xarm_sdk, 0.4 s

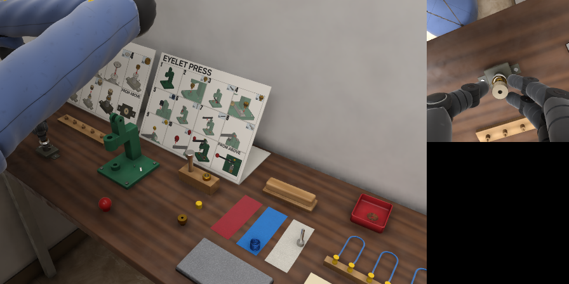R 535 303 90, 1 0 -100, 37 93 0, 27, tips 0 -25 176, 15 24 178, -15 24 178. Base. Camera 103 -750 763, 63 51 -58, 63 -78 0
arm.set_servo_cartesian([534.5, 303.5, 90.2, 179.8, 0.3, 158.0])
arm.set_gripper_position(152)
arm.move_thumb(0.0, -25.5, 176.3)
arm.move_index(15.2, 24.2, 178.3)
arm.move_middle(-15.2, 24.2, 178.0)
base.move(0.0, 0.0, 0.0)

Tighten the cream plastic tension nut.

arm.set_servo_cartesian([535.1, 304.1, 90.2, 179.8, 0.2, 162.1])
arm.set_gripper_position(167)
arm.move_thumb(0.0, -26.2, 176.3)
arm.move_index(15.2, 26.3, 178.2)
arm.move_middle(-15.2, 26.1, 178.0)
base.move(0.0, 0.1, 0.0)
